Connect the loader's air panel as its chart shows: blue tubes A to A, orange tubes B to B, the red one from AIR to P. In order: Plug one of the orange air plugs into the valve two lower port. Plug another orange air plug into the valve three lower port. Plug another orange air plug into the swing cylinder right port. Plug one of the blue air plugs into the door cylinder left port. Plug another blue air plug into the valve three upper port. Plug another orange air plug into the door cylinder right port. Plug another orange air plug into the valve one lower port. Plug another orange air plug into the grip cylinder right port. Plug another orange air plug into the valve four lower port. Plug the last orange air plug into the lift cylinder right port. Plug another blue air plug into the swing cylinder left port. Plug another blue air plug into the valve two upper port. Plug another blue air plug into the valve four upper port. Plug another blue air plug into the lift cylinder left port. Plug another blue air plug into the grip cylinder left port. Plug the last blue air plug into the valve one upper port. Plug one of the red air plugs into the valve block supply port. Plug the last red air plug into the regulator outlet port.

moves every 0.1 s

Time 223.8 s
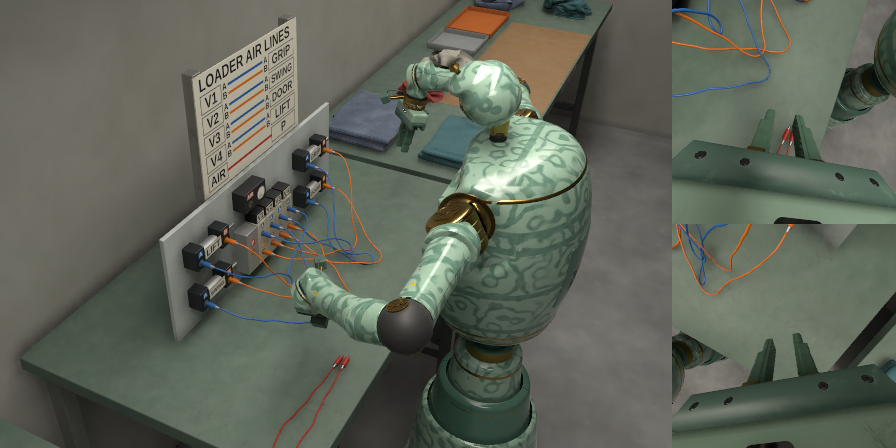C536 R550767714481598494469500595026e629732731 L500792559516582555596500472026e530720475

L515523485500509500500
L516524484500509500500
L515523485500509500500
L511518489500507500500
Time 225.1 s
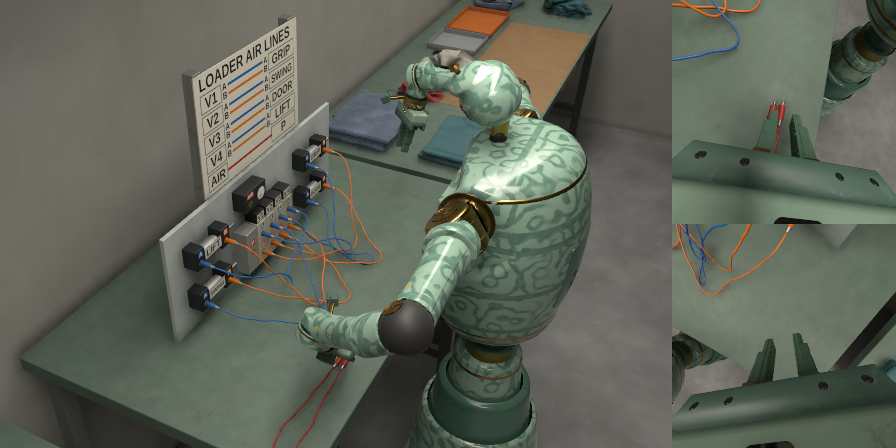C536 R550767714481598494469500595026e629732731 L506809547525582552591500458018e531721475

L497520483500498500500
L497522487
L498520492
L500514497
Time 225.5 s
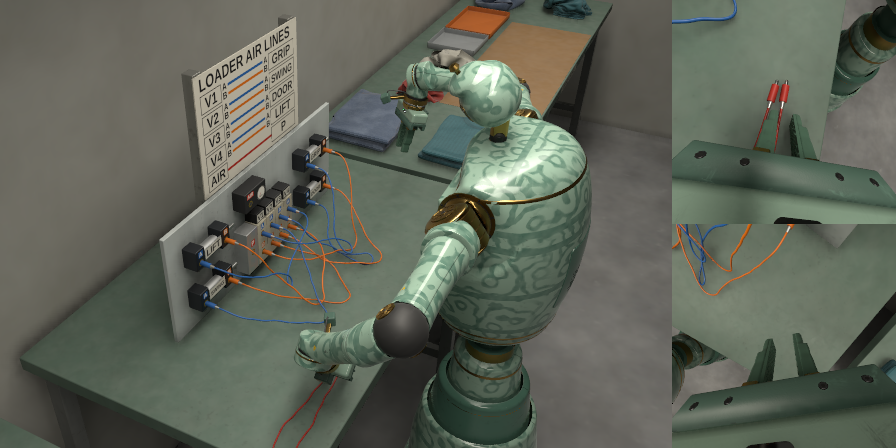C536 R550767714481598494469500595026e629732731 L505817542524582553591500459018e529723476

L501508500
L500503500499500501516
L496500502
L493499504
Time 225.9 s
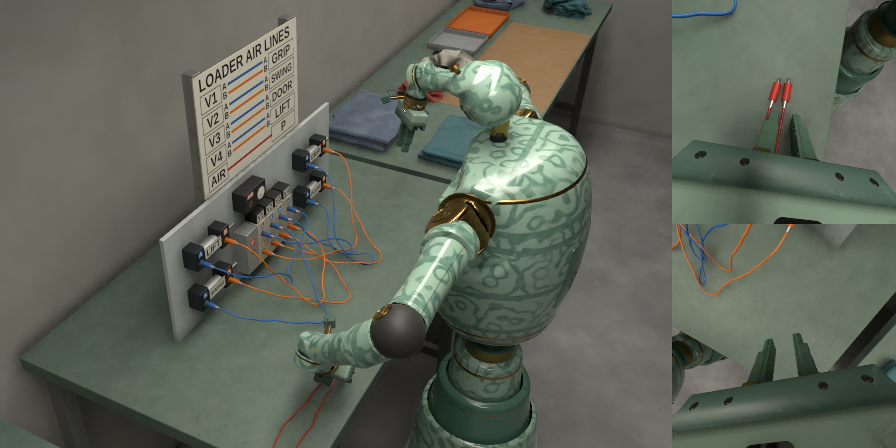C536 R550767714481598494469500595026e629732731 L504818543523582552591500459018e528724476

L496500507
L503500509
L508499512
L509499514
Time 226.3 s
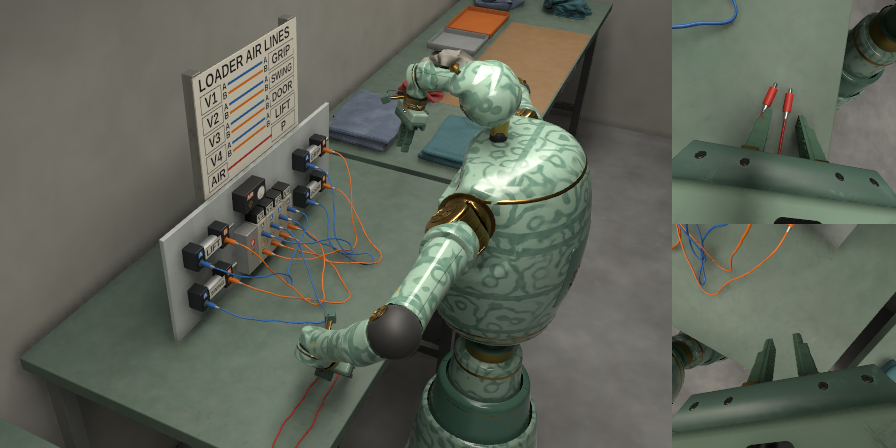C536 R550767714481598494469500595026e629732731 L506818547523582552591500459034e526725477

L508499512
L506500509
L505502505
L503504502
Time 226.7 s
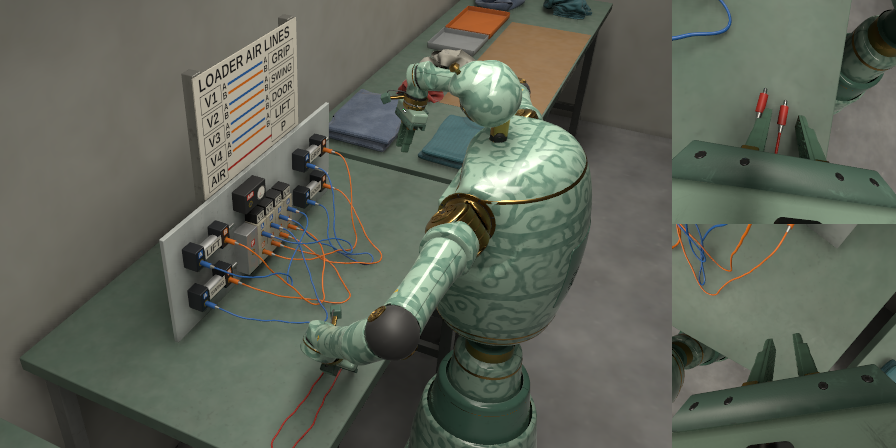C536 R550767714481598494469500595026e629732731 L508819550523582552591500459034e525726478

hold
hold
L500502500500500499492
hold
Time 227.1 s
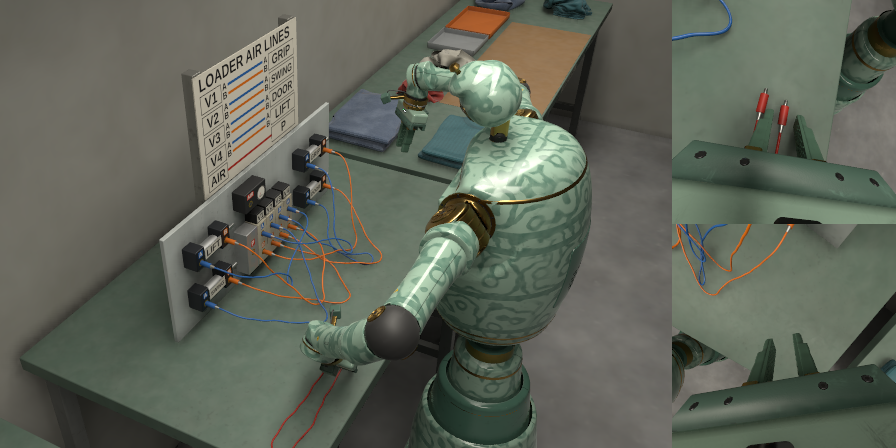C536 R550767714481598494469500595026e629732731 L507819551523582552591500459026e525726478

L501502500500500500492
L502502500500500500492
L502502500500500499492
L501502500500500499492
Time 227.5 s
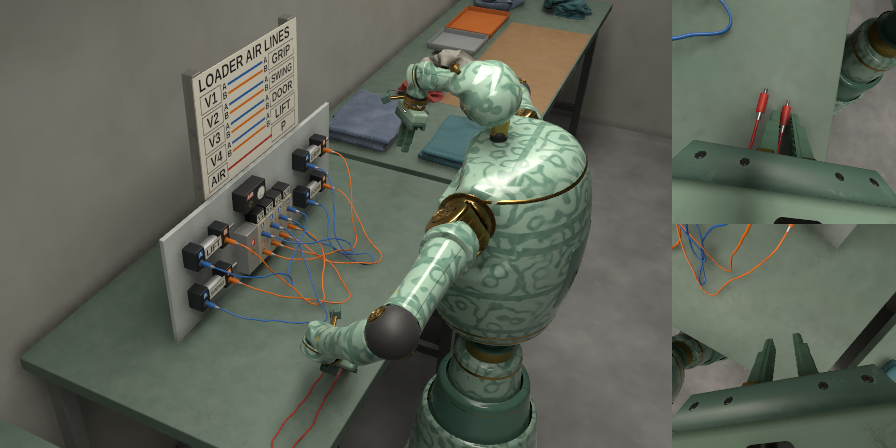C536 R550767714481598494469500595026e629732731 L508819551523582552591500459011e525726478

L501502500500500500494
hold
hold
L501502500499500499496
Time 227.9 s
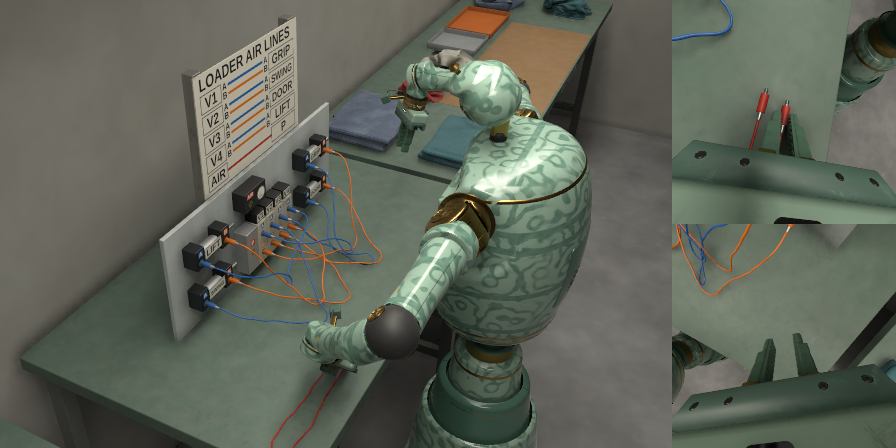C536 R550767714481598494469500595026e629732731 L508819551523582552591500459010e525726478

hold
L501502500500500500500
hold
hold
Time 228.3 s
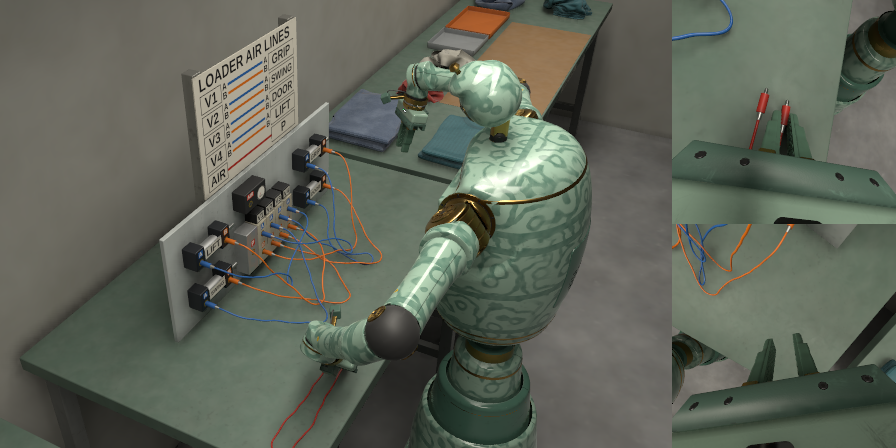C536 R550767714481598494469500595026e629732731 L508819551523582552591500459010e525726478

L501492500
L501480500
L498465503500499500500
L493455507500496500500
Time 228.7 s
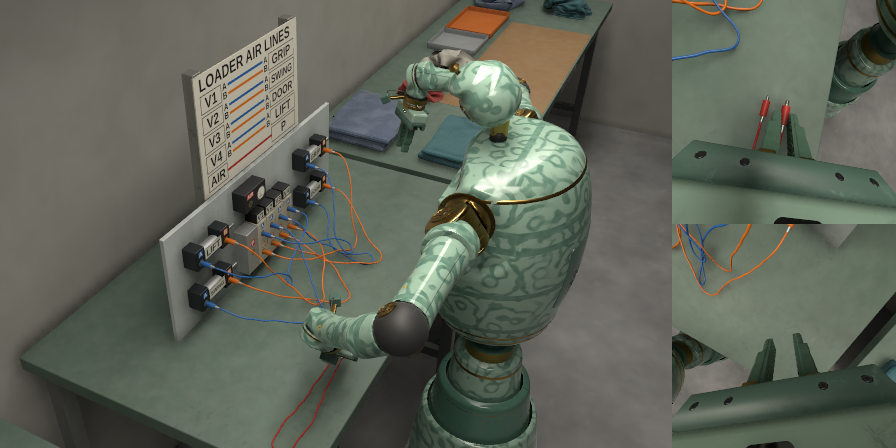C536 R550767714481598494469500595026e629732731 L507808551522582552592500461010e529722476

L482452517500490499500
L471454528500484499500
L466457534501481500500
L464458535501480500500
